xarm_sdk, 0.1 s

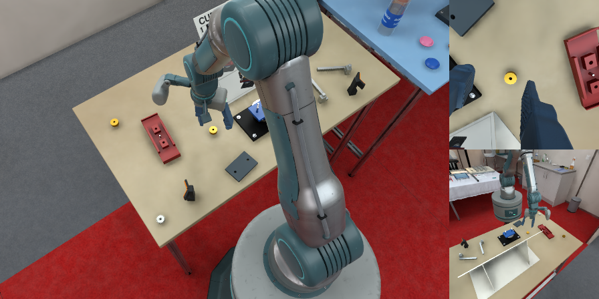R 497 76 91, 3 3 -100, 52 85 4, 66. Base. Camera -38 216 991, 42 -16 -89, -36 -93 0
arm.set_servo_cartesian([496.6, 76.3, 91.1, 177.4, 0.7, 148.6])
arm.set_gripper_position(622)
base.move(0.0, 0.0, 0.0)

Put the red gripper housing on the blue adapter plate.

arm.set_servo_cartesian([506.6, 146.8, 89.5, 178.2, 0.3, 166.1])
base.move(0.2, 0.1, 0.0)
